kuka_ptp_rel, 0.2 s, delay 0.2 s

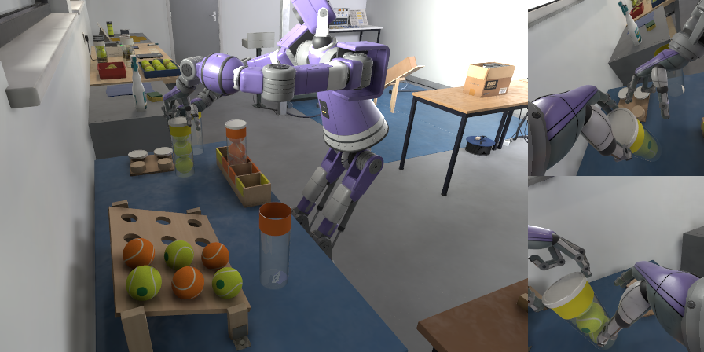R joints 75 60 -67 114 28 -42 116, 573 -144 183, 33 70 -64, 90 -44 -2, 92, tips 15 -8 124, 23 97 127, 7 101 126, -10 40 66. L joints 114 16 -87 71 89 -56 0, 601 -66 242, 0 0 -100, -57 82 0, 74, tips 15 -3 125, 24 -92 126, 6 -92 125, -10 -40 61. Torso joints 454. Base. Camera 815 1191 668, -35 -81 -46, -92 39 0

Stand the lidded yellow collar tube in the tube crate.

R: PTP_REL {A1 7.18, A2 2.42, A3 -5.04, A4 -5.66, A5 25.07, A6 5.89, A7 -23.47}
R: GRIP(92.7)
L: PTP_REL {A1 2.40, A2 0.46, A3 0.70, A4 3.62, A5 -0.95, A6 -2.04, A7 5.24}
L: GRIP(59.2)
